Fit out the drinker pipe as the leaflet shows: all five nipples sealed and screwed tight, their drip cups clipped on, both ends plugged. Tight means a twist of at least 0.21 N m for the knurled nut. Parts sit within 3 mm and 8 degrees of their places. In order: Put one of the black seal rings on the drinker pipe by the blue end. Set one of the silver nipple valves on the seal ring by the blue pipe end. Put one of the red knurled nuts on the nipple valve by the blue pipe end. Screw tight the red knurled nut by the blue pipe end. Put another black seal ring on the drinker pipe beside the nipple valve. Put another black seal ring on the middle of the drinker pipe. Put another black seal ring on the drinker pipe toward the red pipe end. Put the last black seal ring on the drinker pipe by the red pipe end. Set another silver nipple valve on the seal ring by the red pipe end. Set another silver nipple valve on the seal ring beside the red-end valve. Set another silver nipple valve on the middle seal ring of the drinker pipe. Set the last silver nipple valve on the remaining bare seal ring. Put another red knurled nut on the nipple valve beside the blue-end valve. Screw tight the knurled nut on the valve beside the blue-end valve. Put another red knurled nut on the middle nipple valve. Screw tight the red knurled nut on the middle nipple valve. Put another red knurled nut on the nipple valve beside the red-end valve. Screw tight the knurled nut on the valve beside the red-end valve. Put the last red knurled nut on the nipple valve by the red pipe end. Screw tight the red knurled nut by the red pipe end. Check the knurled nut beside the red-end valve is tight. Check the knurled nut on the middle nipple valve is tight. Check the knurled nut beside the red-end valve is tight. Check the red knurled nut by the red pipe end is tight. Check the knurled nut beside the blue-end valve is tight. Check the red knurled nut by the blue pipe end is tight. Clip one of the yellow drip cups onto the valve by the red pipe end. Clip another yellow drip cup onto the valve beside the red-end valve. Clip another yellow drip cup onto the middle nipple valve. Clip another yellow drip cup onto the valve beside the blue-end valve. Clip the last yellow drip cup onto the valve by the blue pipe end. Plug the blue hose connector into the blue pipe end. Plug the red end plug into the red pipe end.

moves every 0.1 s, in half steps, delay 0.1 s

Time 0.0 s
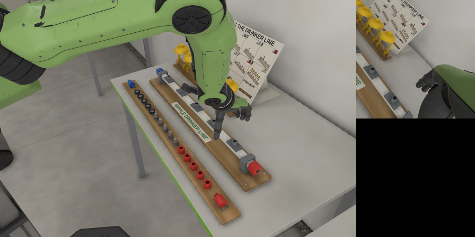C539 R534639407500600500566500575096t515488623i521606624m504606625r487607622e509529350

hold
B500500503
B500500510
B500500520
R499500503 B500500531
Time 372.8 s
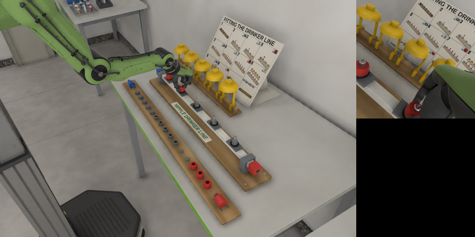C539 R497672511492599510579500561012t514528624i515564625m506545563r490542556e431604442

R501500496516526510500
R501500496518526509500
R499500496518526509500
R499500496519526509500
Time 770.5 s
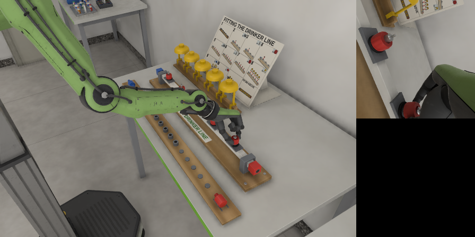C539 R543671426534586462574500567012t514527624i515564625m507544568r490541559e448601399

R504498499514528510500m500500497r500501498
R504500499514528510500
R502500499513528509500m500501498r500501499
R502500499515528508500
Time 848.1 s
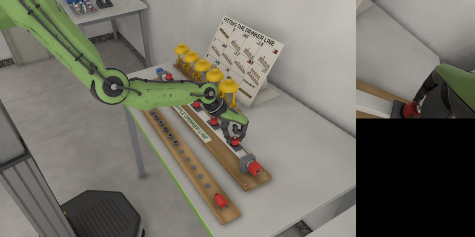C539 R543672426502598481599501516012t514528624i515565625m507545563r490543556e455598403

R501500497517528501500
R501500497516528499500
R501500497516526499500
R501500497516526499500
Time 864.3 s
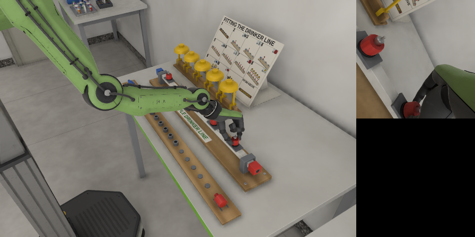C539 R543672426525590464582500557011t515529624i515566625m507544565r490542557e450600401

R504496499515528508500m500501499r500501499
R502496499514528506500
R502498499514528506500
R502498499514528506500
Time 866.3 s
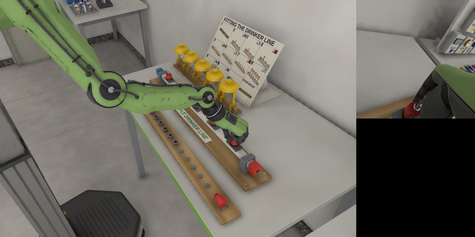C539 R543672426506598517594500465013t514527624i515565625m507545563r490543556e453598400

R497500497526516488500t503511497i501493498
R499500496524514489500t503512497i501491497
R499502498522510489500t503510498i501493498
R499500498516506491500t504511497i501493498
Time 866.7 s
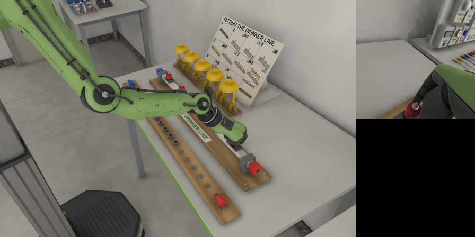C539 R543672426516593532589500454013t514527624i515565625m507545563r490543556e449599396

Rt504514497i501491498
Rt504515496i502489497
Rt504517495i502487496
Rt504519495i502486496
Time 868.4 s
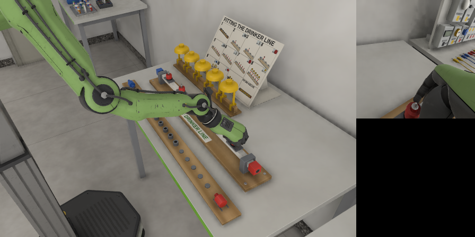C539 R543672426515594530589500455020t515522625i515570625m507544571r490540564e450599396

R504498505473478513500m500500502
R501498504474476510500
R501498504475472508500
R499500504478472505500
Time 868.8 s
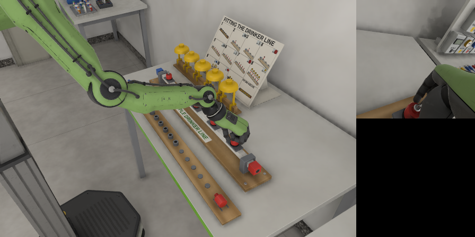C539 R543672426504599512595500469020t515522625i515571625m506543574r490540566e454598401

R499500504478470505500
R499500504480470504500
R499500504480470502500
R499500504481470500500
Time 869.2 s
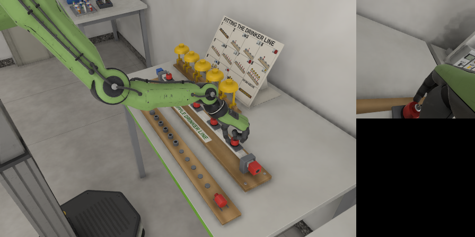C539 R543672426499600497599500490020t515522625i515571625m506544574r490540566e455598403

R499500504481468500500
R499500504481468500500
R499500503482468497500
R499500503482468497500
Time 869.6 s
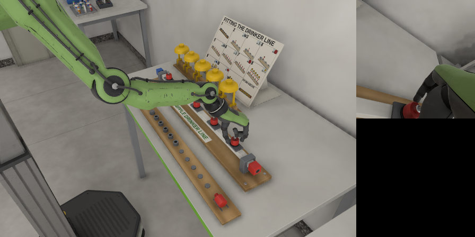C539 R543672426501599483599501512020t515522625i515571625m506544574r490540566e455598404

R497502503482468495500
R497502503484468495500
R497502503483468493500
R497500503483470493500
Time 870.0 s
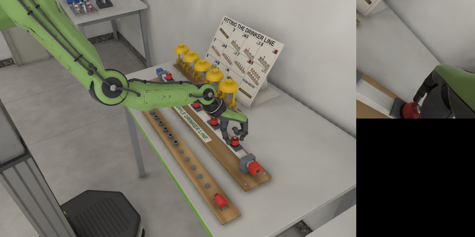C539 R543672426510596472594501534020t515522625i515571625m506544574r490540566e453599403

R495502504483470493500
R494502502484468490500
R496502501484468488500
R496502499484470488500
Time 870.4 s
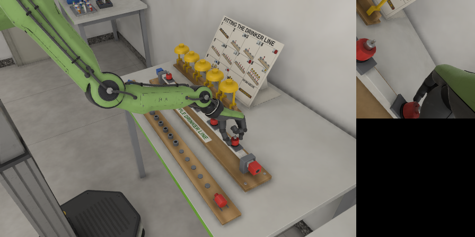C539 R543672426522591464584501554020t515522625i515571625m506544574r490540566e451600401

R496502501486470488500
R494504502486472488500
R494502502488474487500
R496500501493482490500
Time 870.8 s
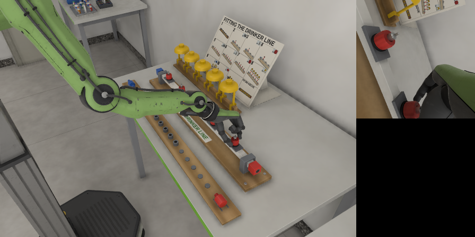C539 R543672426538584461571501571020t515522625i515571625m506544574r490540566e448601399

R498500501496490495500
hold
hold
hold
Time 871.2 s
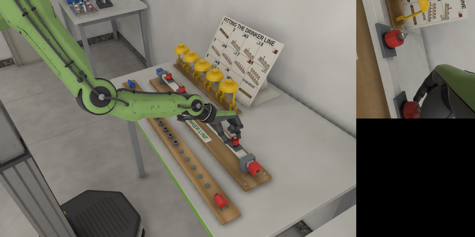C539 R543672426545581462564501577020t515522625i515571625m506544574r490540566e446602398

R500500500t500506500i500496500
hold
Rt500506500i500496500
Rt500500499i500496500
R500500500500500500500t500502499i499500500
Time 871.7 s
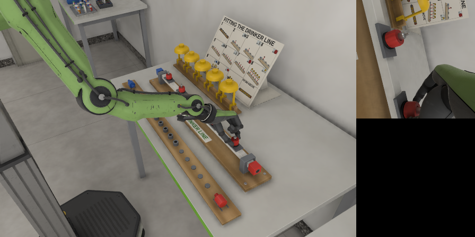C539 R543672426545581462564501577014t515526625i515567625m506544574r490540566e446602398

Rt501509498i501494498m500500499r500500499
R500500500t501516496i502487496m500500497r500500497
Rt502520494i503483494
R501498502503504501500i502483495m500500497r500500497
R501498504506512506500m500500497r500500497
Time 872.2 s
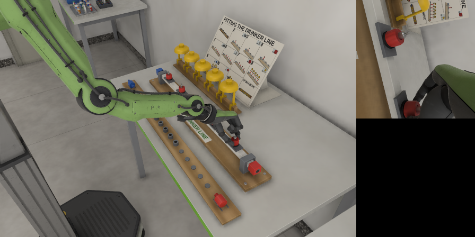C539 R543673426545581462564501577011t515529624i515566625m506544572r490540564e446602398

R503498503509520510500m500500497
R503496501512524511500t501515496i502486496m500500497r500500497
R503496501512526513500t502518495i502485496m500500497
R504496501514528512500t503519494i503484495m500500497r500501497
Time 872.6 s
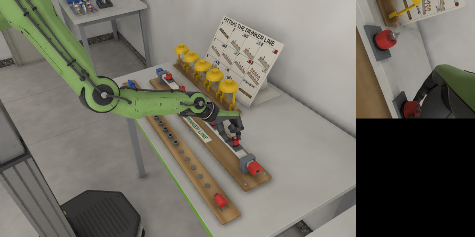C539 R543673426536585462573500569011t514528624i515565625m506544568r490540560e448601399

R504498501514528510500m500500497
R504498499513528509500m500500497r500501498
R504498501513528509500
R504498501515528508500
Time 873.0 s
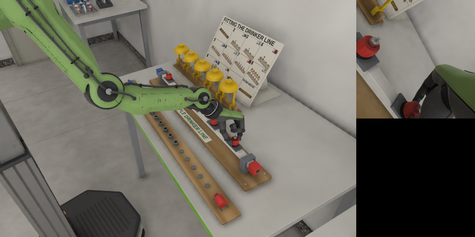C539 R543673426521591465585500553011t514528624i516565625m506544564r490541557e451600402

R502498499515528508500m500501499r500501499
R502496499514528506500
R504496499514528506500
R502498499516528504500t505514497i501491498r500501500
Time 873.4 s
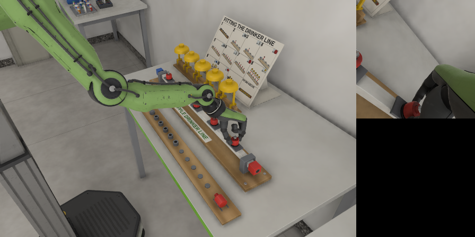C539 R543672426510595472594501535012t513528624i516565625m506545562r490542556e453599403

R502496499516528504500t504512497i500493498
R502498499516528504500t505514497i501491498
R502498499516528504500t504515496i501488497
R502498499517528501500t505517495i502486496
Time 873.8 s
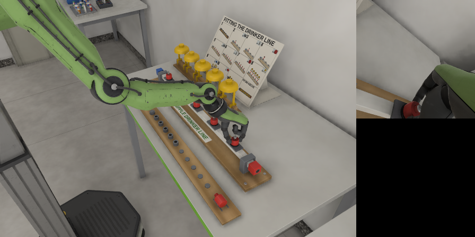C539 R543672426502598481599501516012t514528624i515565625m506545562r490543556e455598404

R502498499517528501500t505519494i502484495
R501498497516528499500
R501498497516528499500
R501498497518528497500
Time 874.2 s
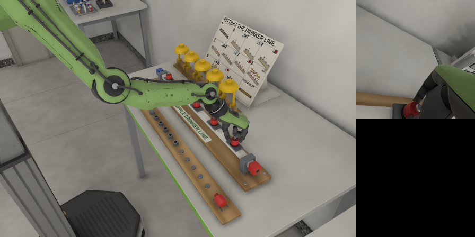C539 R543672426499600493600501496011t514529624i515565625m506545562r490543556e455598403

R501498497518526497500
R499498498520526496500
R499498498519524494500
R499498498521524494500
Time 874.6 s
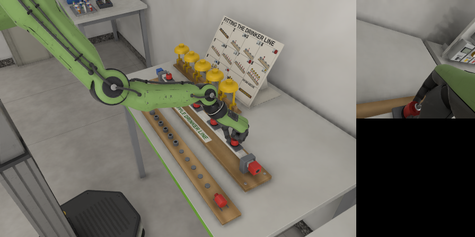C539 R543672426501600506597501477011t515529624i515565625m506545562r490543556e454598402

R499500498522522491500t504517495i502487496
R499500498522522491500t504518494i503485495
R499500496524520489500
R499500496526518488500
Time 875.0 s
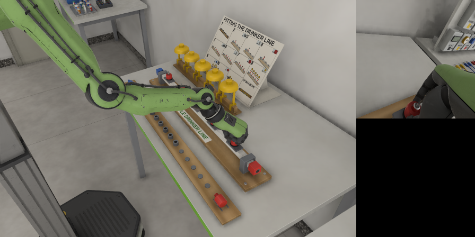C539 R543672426508598520592500461011t515529624i515565625m506545562r490543556e452599399

R499500496526512488500
R499500498522508489500
R499498498516506491500
hold
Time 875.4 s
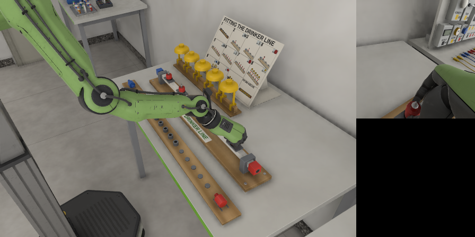C539 R542673426519592535588500453011t514529624i516565625m506545562r490543556e449600395

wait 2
Rt504514497i501489497
Rt501505499i500496499
Rt500499500i500501500
Rt500498500i500502500
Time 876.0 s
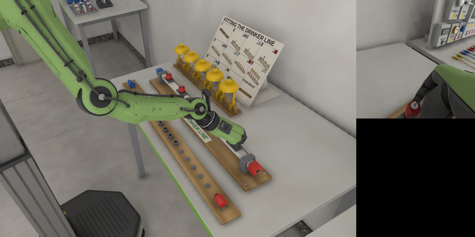C539 R543672426521590538587500451012t514528624i516565625m506545562r490543556e448600394

Rt501497500i501503500
Ri501503500
Ri500501500
Rt500498500i499501500m500499504r500498504
R498502501498500501500i499501500m500499506r500499505
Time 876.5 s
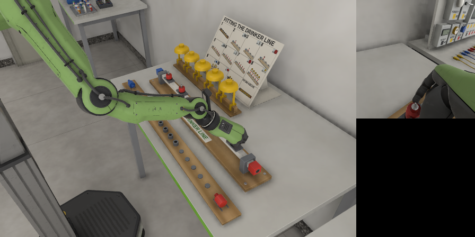C539 R543672426521590538587500451017t514524624i516568625m506545562r490543556e448600394

R501500502489496505500i499502500m500500507r500499505
R501498504478492511500m500500506r500499505
R504498505473486513500t501500500m500500502r500499504
R504500507473482513500m500500502r500499504
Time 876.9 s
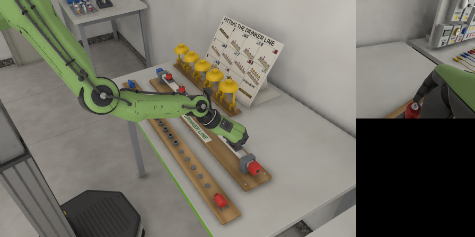C539 R543672425517593532589500454019t514523624i515570625m506544570r490541562e449599396

R504498507473480513500m500500502
R502498506474476510500
R501498504476474510500m500500502
R499500504477472507500m500500502
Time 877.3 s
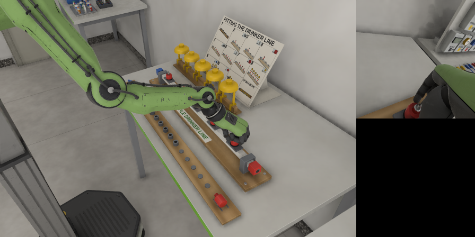C539 R543672426505599515594500467019t515523624i515571625m506544572r490540566e453598400

R501500504476470505500
R499500503478470505500
R499498504480470502500
R499500504482470501500
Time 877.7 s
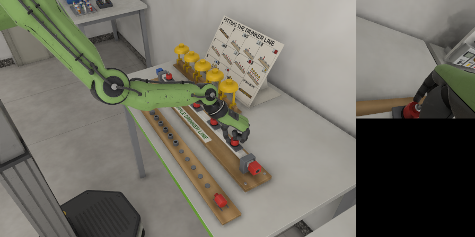C539 R543672426499600499599500487019t515523624i515571625m507543574r490540566e455598403

R499500504481468500500
R499500504481468500500
R497502505481468500500
R497502503482470497500
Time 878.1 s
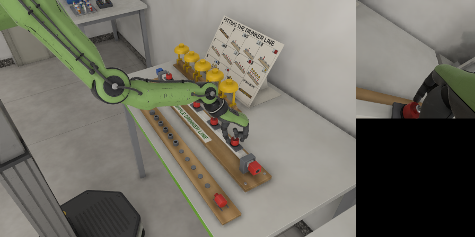C539 R543672426501599485600500509019t515523624i515571625m507543574r490540566e455598404

R497500503484468495500
R498500501484468495500
R499500503484468495500
R497502503483468493500
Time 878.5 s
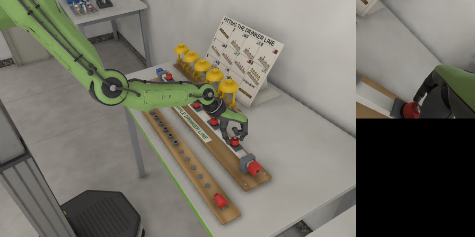C539 R543672426509596474595500531019t515523624i515571625m507543574r490540566e453599403

R495502504483468493500
R494502502483468493500
R496502501484470490500
R496502501484470488500
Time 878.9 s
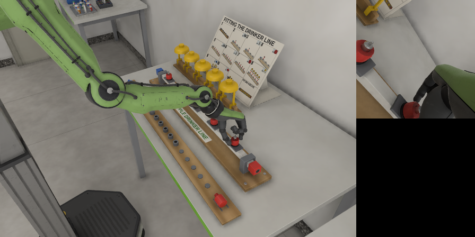C539 R543672426520591465585501552019t515523624i515571625m507543574r490540566e451600402

R496502501486470488500
R496502501485470486500
R494504500486472488500
R496502501488476489500
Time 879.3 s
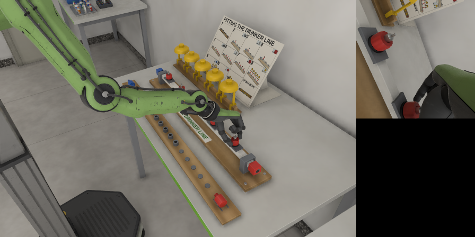C539 R543673426536585462572501569019t515523624i515571625m507543574r490540566e448601399

R496500501494486494500
hold
hold
hold
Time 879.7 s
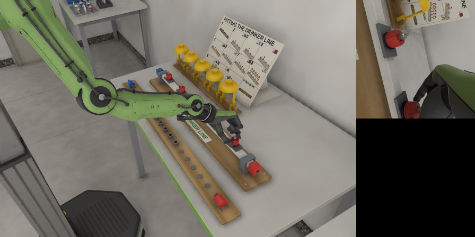C539 R542672426545581461564501577019t515523624i515571625m507543574r490540566e446602398

Rt500505500i500496500
hold
Ri500496500
Rt500504500i500496500
Rt500499500i500501500
Rt500506498i501494498m500500499r500500499
Rt501513496i502487496m500500497r500500497
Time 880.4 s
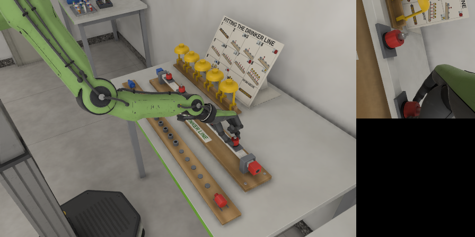C539 R542672426545581461564501576014t515527624i515567625m507544574r490540566e446602398

Rt501518495i502483495
R500500500503504501500m500500497r500500497
R503498501506512506500t502517495m500500497r500500497
R503498501509518510500m500500497
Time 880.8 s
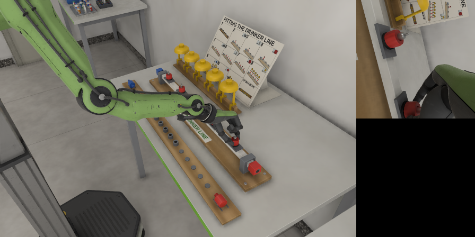C539 R542673426543582462566500575010t515529624i515565625m507544571r490540562e446602398

R504498501512524511500m500500497r500500497
R504498501514526512500m500500497
R504496501514528512500m500500497r500501497
R504496499514528510500
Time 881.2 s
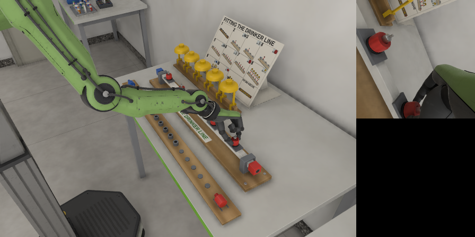C539 R543673426530588463578500563010t515529624i515565625m507544567r490541559e449601400

R506498498514528510500m500500497r500501498
R504498499513528509500
R504496499515528508500
R504498499514528506500m500501499r500501499
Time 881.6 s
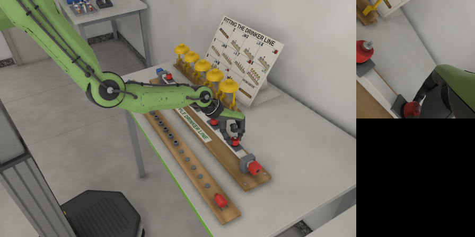C539 R543672426517593467589501546010t515529624i515565625m507544563r490542557e452600402

R504498499514528506500
R504498499514528506500
R503498497516528504500
R503498497516528504500
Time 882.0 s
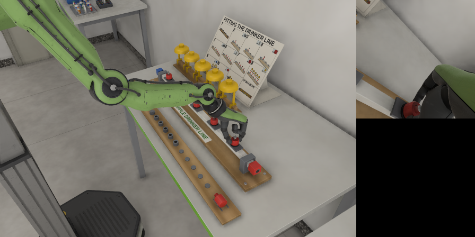C539 R543672426506597475596501528011t515529624i515565625m507545563r490543556e454599403

R503498497516528504500
R504498499516528504500
R503498497517528501500
R501498497516528499500
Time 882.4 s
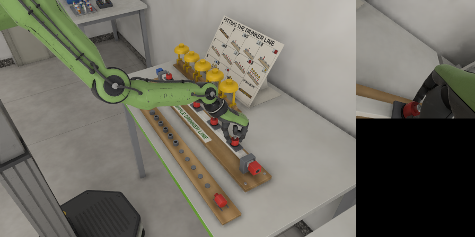C539 R543672426500599485600501508011t515529624i515565625m507545563r490543556e455598404

R501498497516528499500
R501500497516528499500
R501500497518526499500
R499500498518526497500
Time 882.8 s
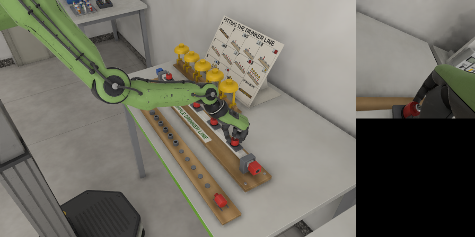C539 R543672426499600498599501488011t515528624i515564625m507545563r490543556e455598403

R499500498520526496500
R499500498519526494500
R499498496521524494500
R499500496520522492500
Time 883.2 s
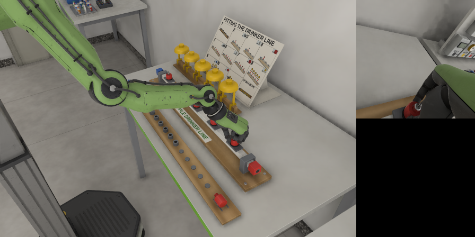C539 R543672426503599511596500471011t514528624i515564625m507545563r490543556e454598401

R499500496522522491500
R497500497524520490500
R497500497526516488500
R497500497526512488500
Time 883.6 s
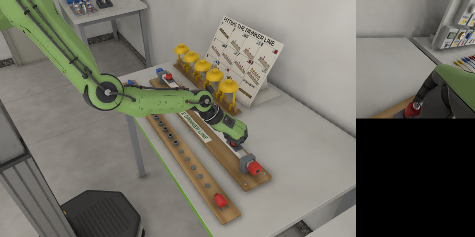C539 R543673426512596526590500457011t514529624i515565625m507545563r490543556e451599398

R497500497522510489500
R499500498516506491500
hold
hold
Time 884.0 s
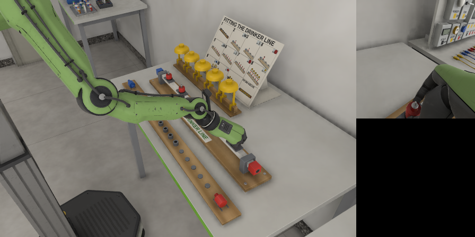C539 R543673426521590538588500452011t514528624i515564625m507545563r490543556e448600394

Rt504518495
hold
Rt502509498i501493498
Rt500500499i500499500
Rt500499500i500502500
Rt500498500i500503500
Rt500498500i500503500
hold
Rt501499500
Rt501498500i500501500m500499505r500499504
R498500501495498504500i500502500m500498507r500498506
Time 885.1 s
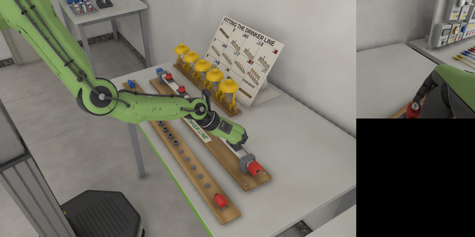C539 R543672426521590538588500452017t513524624i515568625m507545563r490543556e448600394

R501500502486496509500t501499500m500498507r500498507
R504498505476490511500m499500506r500499505
R504498507473486513500m499501504r500500504
R502498506473482513500m500500502
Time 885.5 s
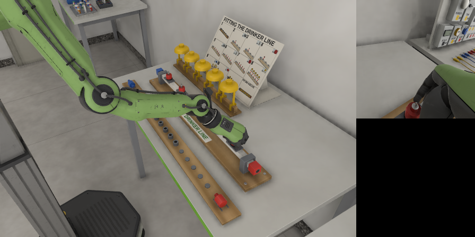C539 R543672426516594531589500455018t514523624i515570625m507542571r490540563e450599396

R502498506474480512500m500501502
R501498504476478510500
R501500504477476507500
R503500503479474506500
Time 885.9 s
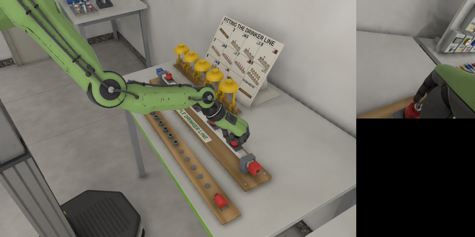C539 R543672426504599514595500467019t515523624i515571625m506543574r490541566e453598401

R501500504478472505500
R501498504480472504500
R499498504482472501500
R499500504482470501500
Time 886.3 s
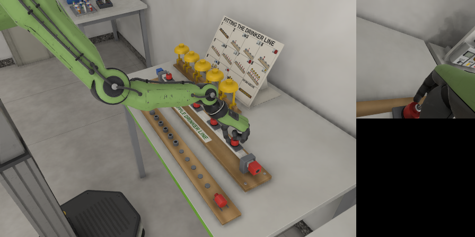C539 R543672426499600499599500486019t515523624i515571625m506544574r490541566e455598403

R497502505482470501500
R499500504481470500500
R499500503483470499500
R499502503484470496500
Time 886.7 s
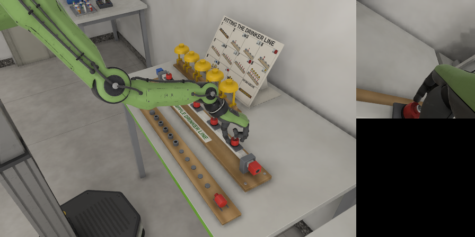C539 R543672426500599486600501507019t515523624i515571625m506544574r490541566e455598404

R497502503484470496500
R497500503484470496500
R497500503484470495500
R497502503486472494500
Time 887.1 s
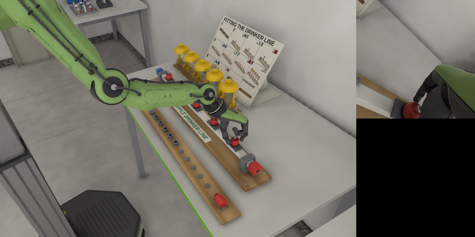C539 R543672426507597475596500529019t515523624i515571625m506544574r490541566e454598403

R496502501486476496500
R498500501491482497500
hold
hold
